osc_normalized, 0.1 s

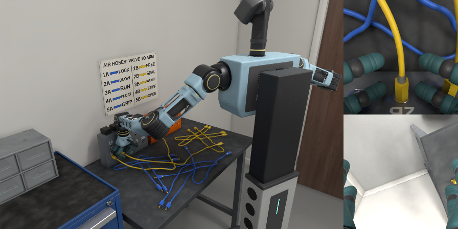R 303 -364 1031, 0 0 -100, 0 100 0, 112, tips 19 -66 131, 19 66 131, -19 66 131, -19 -66 131. L 414 508 857, 3 1 -100, -40 92 0, 32, tips 19 25 109, 19 -23 109, -19 -24 109, -19 24 109. Base. Camera -719 778 1549, 83 -41 -37, -44 -90 -2

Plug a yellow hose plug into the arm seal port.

[-0.002, 0.000, 0.001, 0.000, 0.000, 0.000, -1.00, 0.000, 0.000, 0.000, 0.000, 0.000, 0.000, 0.000, 0.000, 0.000, 0.000, 0.000, 0.000, -0.045, -0.048, 0.090, -0.011, 0.008, -0.014, 0.40, 0.000, 0.000, 0.000, 0.000, 0.000, 0.000, 0.000, 0.000, 0.000, 0.000, 0.000, 0.000, 0.000, 0.000, 0.000]
